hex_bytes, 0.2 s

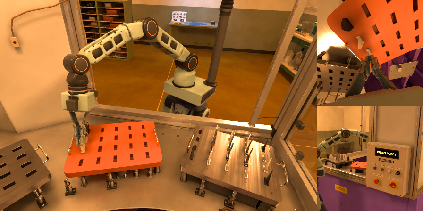R -281 481 494, -3 95 -31, 99 0 -11, 4. Base. Camera 637, 2 54 84, 100 -3 0

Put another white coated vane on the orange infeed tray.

80C80082F800800800CB8800800800
